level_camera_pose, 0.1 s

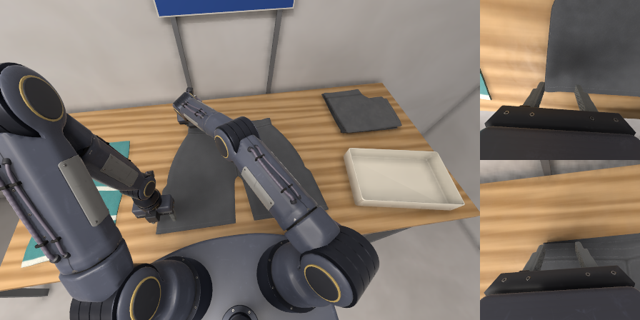R -199 728 650, -5 90 44, 99 0 13, 60. L -262 727 215, 2 99 -10, 99 -1 13, 60. Base. Head -8 58. Camera 778, 0 85 53, 100 0 0
R450682413495590544599500513060 L435682304502599490599499513060 B500500500 E500500

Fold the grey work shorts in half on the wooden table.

R451682412
